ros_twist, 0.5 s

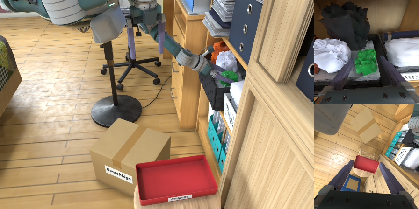R 296 12 867, 0 1 -100, 47 88 1, 80. L 389 444 609, 62 63 -47, 71 -70 0, 80. Camera 770 -517 1216, -50 61 -61, 77 63 -1

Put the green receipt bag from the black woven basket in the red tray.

right_twist: {linear: {x: 0.000, y: 0.000, z: 0.000}, angular: {x: 0.00, y: 0.00, z: 0.00}}
right_gripper: {position: 0.080}
left_twist: {linear: {x: 0.018, y: 0.015, z: -0.013}, angular: {x: 0.00, y: 0.00, z: 0.00}}
left_gripper: {position: 0.048}
